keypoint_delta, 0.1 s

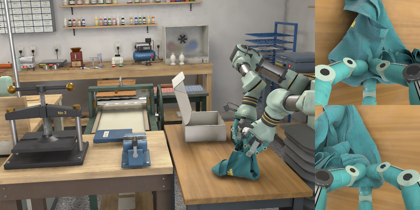R 318 529 1310, -31 89 -33, 38 43 82, 3, tips 0 -10 145, 7 2 144, -11 3 145. L 327 529 1190, -35 89 29, -53 -44 73, 3, tips 0 11 145, 6 -4 143, -10 -3 143. Base. Camera 622, -1 27 96, 100 3 0

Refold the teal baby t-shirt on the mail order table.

R504502503511503499502498494t500507496i490496494m514496493 L504502497504496516506505494t500479487i478513482m525511482 B500500500
